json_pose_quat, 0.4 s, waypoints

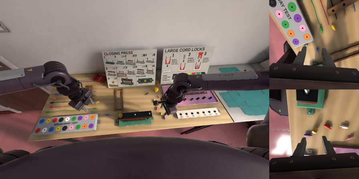R 351 -207 87, 0 0 -100, 98 22 0, 44. L 366 273 157, 0 0 -100, 90 -43 0, 42. Base. Head -2 56. Camera 126 -2 691, 55 -2 -83, -3 -100 0
{"right": {"position": [0.351, -0.207, 0.087], "rotation": [0.002, -0.625, -0.781, -0.001], "gripper": 0.044}, "left": {"position": [0.366, 0.273, 0.157], "rotation": [0.001, 0.845, 0.535, -0.002], "gripper": 0.042}, "base": [0.000, 0.000, 0.000], "head": [-0.028, 0.981]}

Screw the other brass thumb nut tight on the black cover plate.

{"right": {"position": [0.351, -0.203, 0.072], "rotation": [0.002, -0.766, -0.643, 0.001], "gripper": 0.032}, "head": [-0.030, 0.981]}
